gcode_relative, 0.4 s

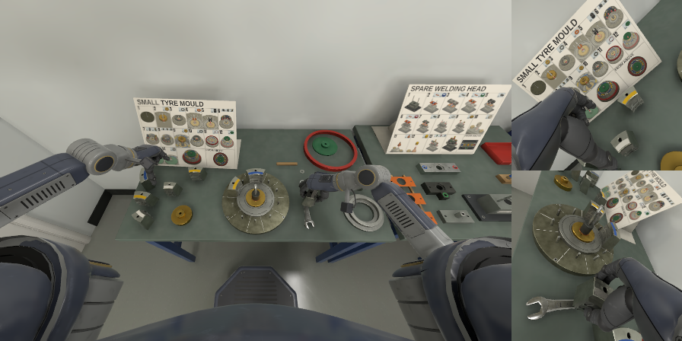R 407 -208 84, -1 1 -100, 50 87 0, 34, tips 15 22 124, 23 71 125, 6 71 125, -10 42 56, -22 42 51. L 473 341 172, 0 0 -100, -99 17 0, 63, tips 15 8 124, 15 -97 126, 6 -43 74, -10 -40 66, -21 -39 59. Base. Head 0 56. Camera 105 0 704, 56 0 -83, 0 -100 0

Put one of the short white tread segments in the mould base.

T1 G91 G1 X33.7 Y43.8 Z5.9 A0.5 B-0.1 C-28.4 S18.7
T2 G91 G1 X0.0 Y0.0 Z0.0 A0.0 B0.0 C0.0 S63.3
